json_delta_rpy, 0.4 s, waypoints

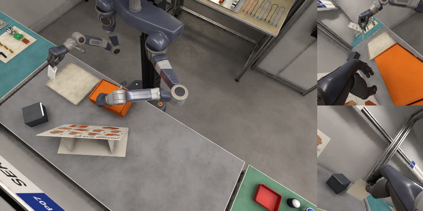R 521 -263 221, 74 0 -67, 67 0 74, 0, tips 15 42 124, 23 53 125, 6 53 125, -11 42 56, -22 42 51. L 461 159 175, 2 -5 -100, -34 94 -6, 30, tips 15 -24 124, 24 -69 125, 6 -69 126, -10 -40 66, -21 -39 59. Base. Camera 644 681 1183, -35 -25 -90, -67 74 5

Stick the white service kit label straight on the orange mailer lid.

{"right": {"position": {"x": 0.9, "y": 0.1, "z": -0.5}, "thumb": {"thumb_x": 1.2, "thumb_y": 11.1, "thumb_z": -4.2}, "index": {"index_x": -1.4, "index_y": -5.6, "index_z": -2.4}, "middle": {"middle_x": 0.0, "middle_y": -7.0, "middle_z": -3.0}, "ring": {"ring_x": 0.0, "ring_y": 1.0, "ring_z": 0.0}, "little": {"little_x": 0.4, "little_y": 0.0, "little_z": -0.1}}, "left": {"position": {"x": 0.8, "y": 0.1, "z": -0.4}, "thumb": {"thumb_x": -0.1, "thumb_y": 0.6, "thumb_z": -0.2}, "index": {"index_x": -0.4, "index_y": -0.3, "index_z": -0.1}, "middle": {"middle_x": -0.1, "middle_y": 0.3, "middle_z": -0.4}, "ring": {"ring_x": -0.1, "ring_y": 0.3, "ring_z": 0.0}, "little": {"little_x": 0.3, "little_y": 0.0, "little_z": 0.0}}, "base": {"forward": -2.1, "left": -0.3, "turn_left": 0.2}}
